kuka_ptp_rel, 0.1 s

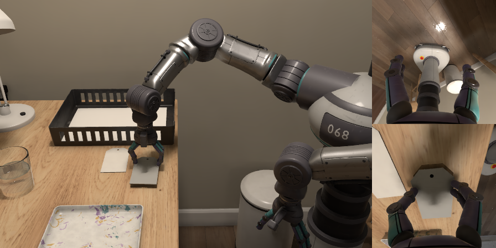R joints 139 56 12 87 -59 -60 -128, 330 -389 23, 0 0 -100, -67 74 0, 48, tips 0 -30 96, 8 30 97, -8 30 97. L joints 110 7 64 91 111 67 -15, 326 -4 30, 0 0 -100, 0 -100 0, 83, tips 0 50 96, 8 -49 97, -8 -49 97. Torso joints 185. Camera 807 200 558, -63 -60 -49, -69 72 0

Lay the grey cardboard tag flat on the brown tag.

R: PTP_REL {A1 -0.63, A2 -0.03, A3 0.03, A4 0.09, A5 -0.08, A6 0.65, A7 0.14}
R: GRIP(33.6)
